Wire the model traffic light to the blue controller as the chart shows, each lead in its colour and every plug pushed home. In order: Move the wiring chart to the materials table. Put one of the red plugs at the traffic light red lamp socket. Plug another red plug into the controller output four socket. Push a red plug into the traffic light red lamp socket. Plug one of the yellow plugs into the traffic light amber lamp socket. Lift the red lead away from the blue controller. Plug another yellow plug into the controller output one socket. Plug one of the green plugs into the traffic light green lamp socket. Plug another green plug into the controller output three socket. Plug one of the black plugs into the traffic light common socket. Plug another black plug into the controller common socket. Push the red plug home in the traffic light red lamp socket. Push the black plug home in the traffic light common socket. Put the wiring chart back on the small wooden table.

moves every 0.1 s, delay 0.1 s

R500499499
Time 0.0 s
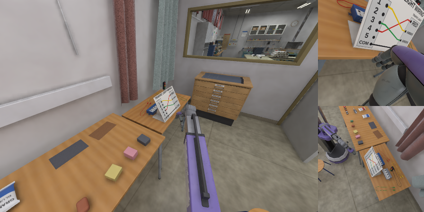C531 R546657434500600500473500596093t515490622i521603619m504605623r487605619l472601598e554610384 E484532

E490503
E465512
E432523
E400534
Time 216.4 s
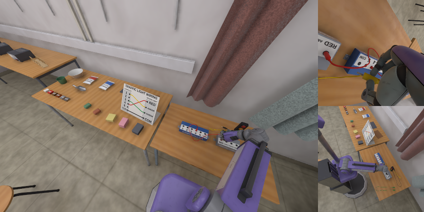C549 R627687341505557582424555466000t517536604i519558604m507533576r492529569l483531561e623636296 E523549

R515504484507510515500
R516505485507510515500
R515507487507510514500
R514508488507509515500
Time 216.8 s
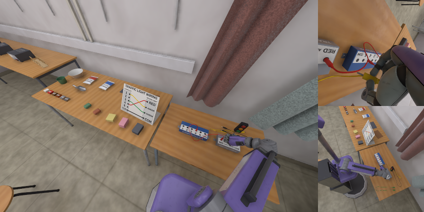C549 R632688335506551586411541482000t517536604i519558604m507533576r492529569l483531561e631642286 E523549

R513510489507508516500
R514513492507507516500
R515518496507505517500
R519525500506503517500
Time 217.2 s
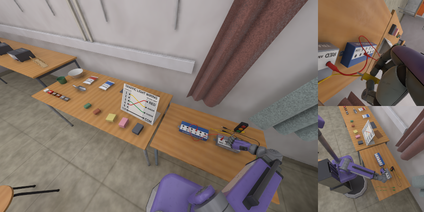C549 R638692332505543590403522495000t517536604i519558604m507533576r492529569l483531561e639652279 E523549

R523531505506501517500
R523534513504500514500
R518534521502499510500
R510527523500498506500
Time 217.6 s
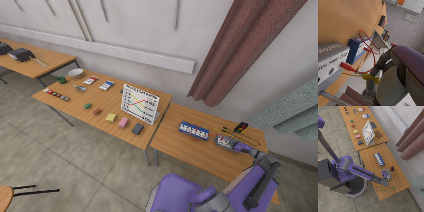C549 R646704335498537593400501497000t517536604i519558604m507533576r492529569l483531561e652669279 E523549

R504519520500497504500
R501509511
R499504504
hold
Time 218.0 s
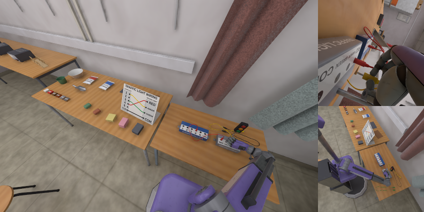C549 R647711341493537593400496494000t518536604i519558604m507533576r492529569l483531561e658679287 E523549

hold
hold
R500499500
hold
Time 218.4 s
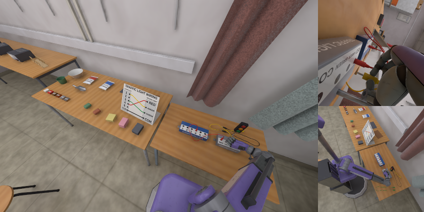C549 R647711341494537593400496494000t518536604i519558604m507533576r492529569l483531561e658679287 E523549

R500501499
R499502499501500499500
R498504498502500499500
R498505499503500499500
R499507498
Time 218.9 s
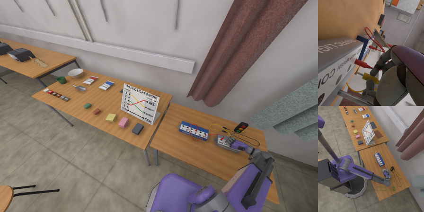C549 R647712341494536593400497494000t518536604i519558604m507533576r492529569l483531561e658680287 E523549

R499506499502500499500
R499505499
R499503500
hold
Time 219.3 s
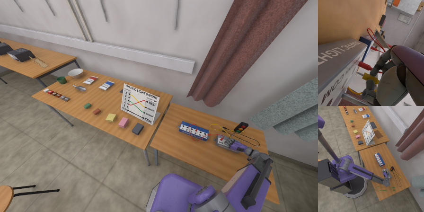C549 R647714341494534594400498494000t518536604i519558604m507533576r492529569l483531561e657683286 E523549

hold
hold
hold
hold
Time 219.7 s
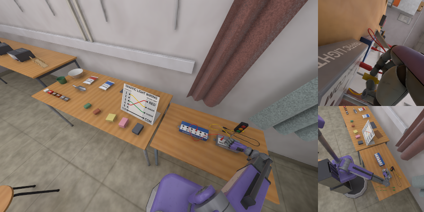C549 R646715341494534594400498494000t518536604i519558604m507533576r492529569l483531561e657683286 E523549

R500500499
hold
R500501499
hold
R500501500
hold
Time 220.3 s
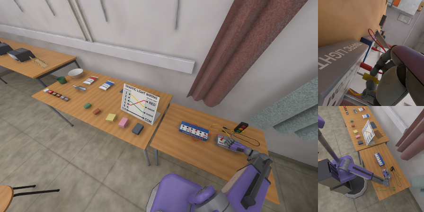C549 R647715341494534594400498494000t518536604i519558604m507533576r492529569l483531561e657684286 E523549

hold
R499501500
hold
hold
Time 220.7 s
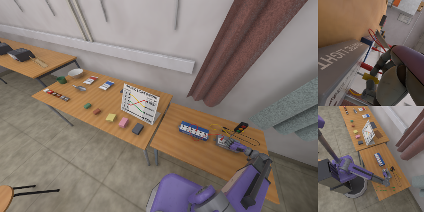C549 R646716341494534594400498494000t518536604i519558604m507533576r492529569l483531561e657684286 E523549

R500500499
hold
R500501499
hold
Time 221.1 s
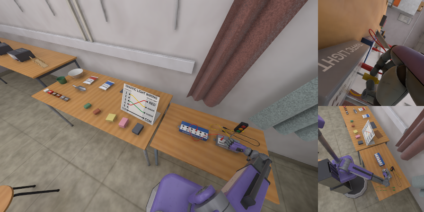C549 R646716341494534594400498494000t518536604i519558604m507533576r492529569l483531561e657684286 E523549

R500501500
hold
R500501500
hold
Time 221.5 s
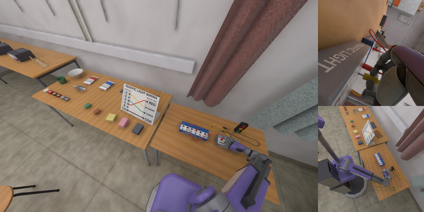C549 R646717341494534594400498494000t517536604i519558604m507533576r492529569l483531561e657685286 E523549

Rt500502498i500497499r500500498
hold
hold
Rt501503497i501495497m500500499r499500498l501500500
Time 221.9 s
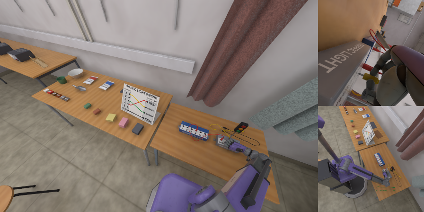C549 R647717341494534594400498494000t517536604i519558604m507533576r492529569l483531561e657685286 E523549

R500501500t501504497m500500497r499500496l501500498
R500502500i501494496m500500496
R499503500i501494497m500500496r500500496l500500498
R499503500r500500496l500500498
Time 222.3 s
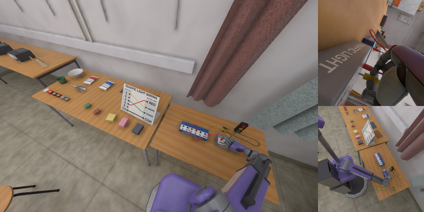C549 R647717341494534594400498494000t518536604i519558604m507533573r492529567l483531559e657685286 E523549

R499503500m500500498
R500503500
R500503500
R500503500
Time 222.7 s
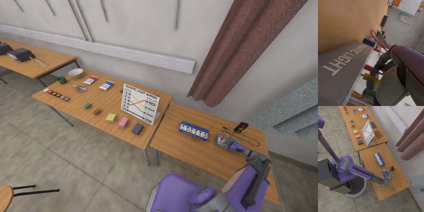C549 R646718341494534594400499494000t517536604i519558604m507533570r492529564l482531557e657686286 E523549

hold
R499502500
hold
hold
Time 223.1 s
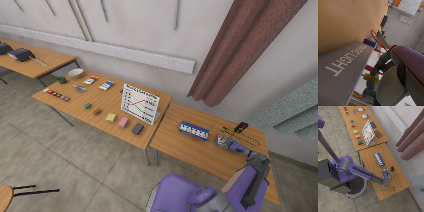C549 R647718341494534594400499494000t517537604i519558604m507533570r492529564l482531557e658687287 E523549

R500501500t501503499i501495497
Rt500501499i500498499r500500499
R500500500t500499500i500501500r500500501
Rr499500500
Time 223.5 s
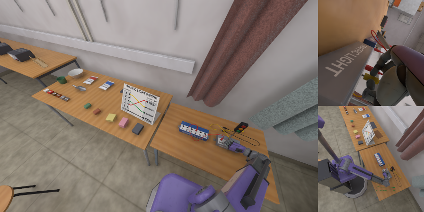C549 R647719341494534594400499494000t517537604i519558604m507533570r492529564l483531557e658687286 E523549

R499498501t500499500i500501500r499500500
R499496502t500499500i500501500r500500499
R499495502t500497501i499502501
R500495502t500493500i499507501m500500503r500500503l500500502
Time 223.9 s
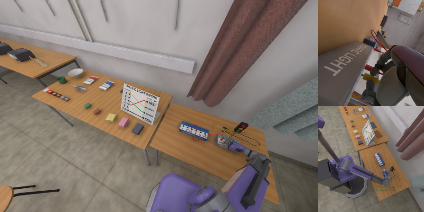C549 R646718341494534594400498494000t517535604i519560604m507533570r492529564l482531557e657686287 E523549

Rt500492501m500500506r500499505l500500505
R500498501t500495500m500502511r499501509l500500506
Rt501500500i500501500m500501506l500501509
Rm500501503r500501505l500501504
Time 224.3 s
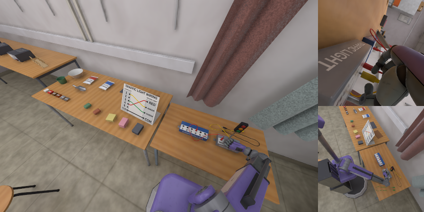C549 R646717342494534594400498494007t517527605i518566605m507533576r492528569l482531561e657685287 E523549

Rm500501503r500502505l500501504
Rt500503499i500497499m499502508r500502504l500501506
Rt500505500i501495499
hold
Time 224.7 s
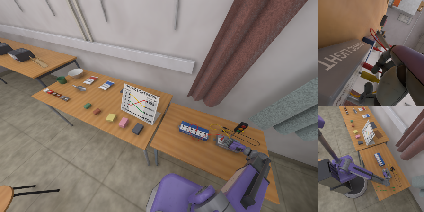C549 R646717342494534594400498494006t518529604i518566605m507535582r492531576l482532567e657685287 E523549

Ri501495499
Ri500495499
Rt499502499
Rt500500499i499500500
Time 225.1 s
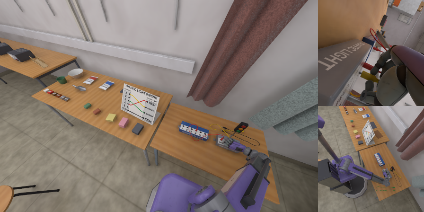C549 R646717342494534594400498494000t518534604i519560604m506536587r491532578l482532570e657685287 E523549

Rt500503497i501496497m500500498r500499498l501500499
Rt501509495i502491494m501498496r500499496l501499497
Rt501513493i503487492l502499496
Rm500498496r500499496l502499496
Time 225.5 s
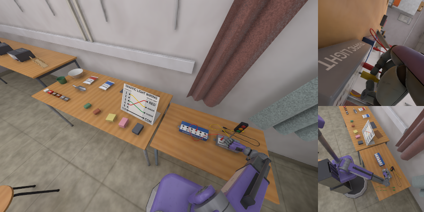C549 R646717342494534594400498494000t518535603i519558603m506535585r491531577l482532569e657685287 E523549

Rt502513493i503487492m500498496r500499496l502499496
Rm500498496r500499496l501499496
Rm500499496r500499496l501499496
Rm500499496r500499496l501500496
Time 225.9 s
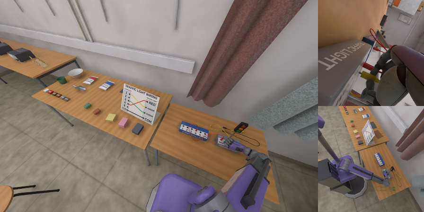C549 R646717342494534594400498494000t518536603i519558603m507533580r492530573l484530564e657685287 E523549

Rt501513492m500499496r500499496
Rm500499496r500499496l500500498
R499501500m500499496r500499496l500500498
R499502500
Ri503486491m500500497r500500496l500501499
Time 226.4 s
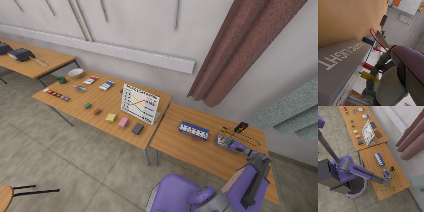C549 R646717342494534594400498494000t518537604i519558603m507531575r492528568l484530559e657685287 E523549

R500502500
R500503500
Rm500501498r500500497
R500504500
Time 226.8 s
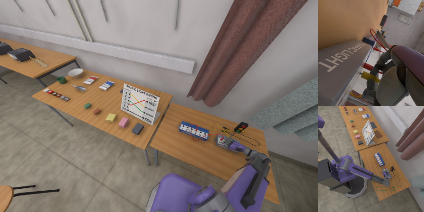C549 R646717342494534594400498494000t517537604i519558603m507531572r492528565l483531557e657686287 E523549

hold
R500504501
R500504501
R500505500
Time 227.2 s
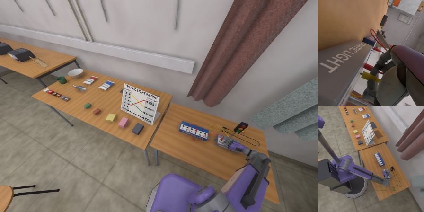C549 R646718342494534594400498494000t516537603i519558603m507532570r492528564l483531557e658686287 E523549

R500505500
R500506501
R500505501
hold
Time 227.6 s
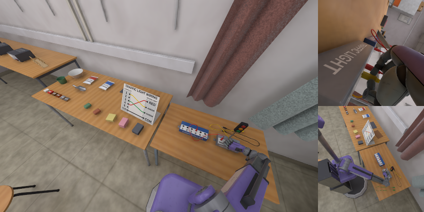C549 R646719342494534594400498494000t516537603i519558603m507532570r492528564l483531557e658687287 E523549

R500504500
hold
hold
R500502501
R500501501t504512492l501500500
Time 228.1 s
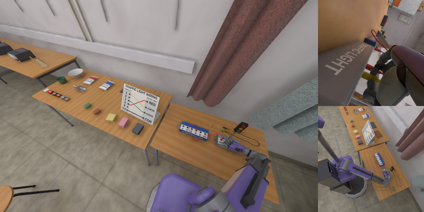C549 R647719342494534594400498494000t516537603i519558603m507532570r492528564l483531557e658687288 E523549

R500499501
R500498500
R500497500
R500496500
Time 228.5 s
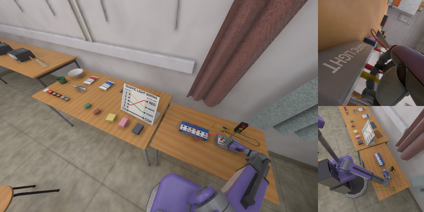C549 R646718342494534594400498494000t518536604i519558603m507532570r492528564l483531556e657686287 E523549

hold
hold
hold
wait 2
Rt500507496i501493496r500500499
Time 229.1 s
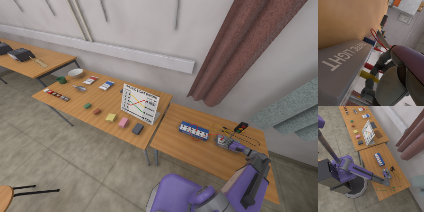C549 R646718342494533594400499494000t520536604i519558603m507532570r492528564l483531556e657686287 E523549

Rt499500500i500501500r500500501
Rt500499500r499500500
Rr500500499
Rt500499500i500500499r500500499
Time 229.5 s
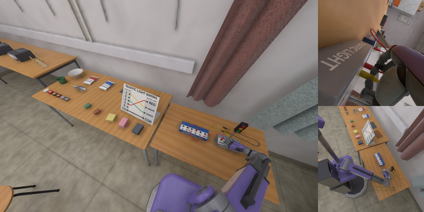C549 R646717342494533594400498494000t520535604i519560604m507532570r492528565l483531557e657686287 E523549

Rt500498500i500501500
Rt499495501i499505501m500500501r500500501l500500501
Rt497491499i498509501m500501508r499501506l499500505
Rt498494499i499507501m500502509l500499507
Rt498498499i499503500m500503510r499503507l500501509
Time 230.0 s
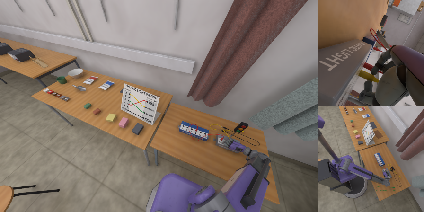C549 R646717342494533594400498494003t519530605i518564605m507532572r492528566l483531558e657686287 E523549

Rt500501500r500502507l500501505
Ri500499500m499502505r500502506l500501503
R500499497l500501502
R500499492m500501503r500500502l500501505
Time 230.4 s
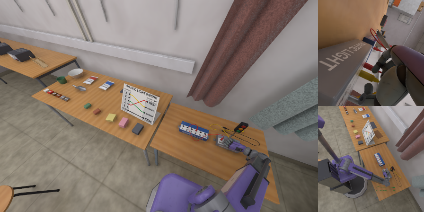C549 R646717342494534594400498494008t518528604i518567605m507535582r492531575l483531565e657686287 E523549

R500496486m500501503
R500491482
R500484482
R500477485m500500502
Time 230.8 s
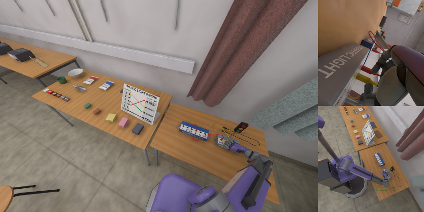C549 R647716338494533594400498494008t518528604i518567605m506536585r492531578l482532569e657684283 E523549

R500479490m500500501
R500487495
hold
hold
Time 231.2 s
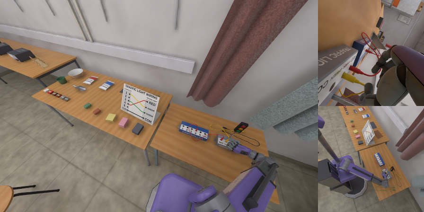C549 R647709333494534594400499494008t518528604i518567605m506536587r492531578l482532570e657678280 E523549

R500500500
Rt500498500i500502500
R496500497499498498500
R492500495497495494500
R485500491495492490500
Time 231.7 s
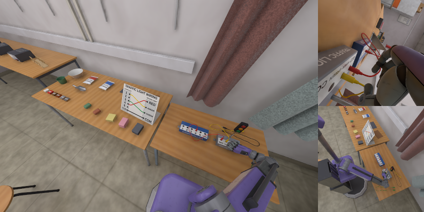C549 R646709333493534594400500493011t518527604i518569605m506536587r492531578l482532570e656678280 E523549

R481501489494490487500t499500500
R477501488493489486500
R477501490493488486500
R477501491493488486500
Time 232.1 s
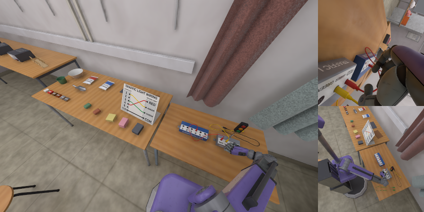C549 R638710329488543589403516479011t517527604i518569605m506536587r492531578l482532570e651671280 E523549

R478502492493487486500
R478502493493487486500
R478501494492487486500
R478502496492488487500
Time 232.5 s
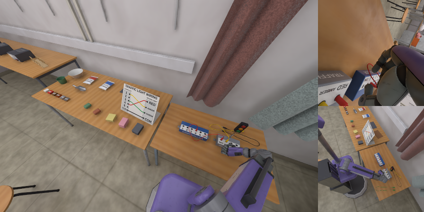C549 R630711325483554583413531462011t517527604i518569605m506536587r492531578l482532570e642664284 E523549

R479502498493488487500
R481503500493487487500
R482503501493487487500
R482503503493486487500
